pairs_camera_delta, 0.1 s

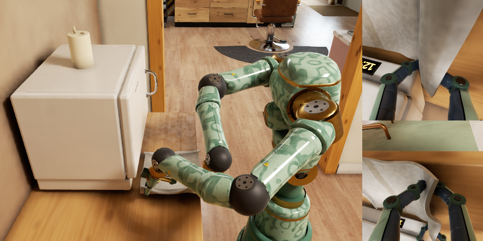R 56 208 971, -24 62 75, -9 75 -65, 0, tips 0 -1 96, 0 5 96. L -106 205 979, -36 59 73, -12 74 -66, 0, tips 0 3 93, 0 -4 96. Camera 1603, 0 -85 -52

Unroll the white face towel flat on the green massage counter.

R: position x=-1 y=+21 z=-8 rotation rx=-0.5 ry=-0.2 rz=+0.3 grip=+1 thumb thumb_x=+0 thumb_y=+19 thumb_z=-14 index index_x=+0 index_y=-26 index_z=-20 | L: position x=-1 y=+20 z=-8 thumb thumb_x=+0 thumb_y=-13 thumb_z=-8 index index_x=+0 index_y=+25 index_z=-19
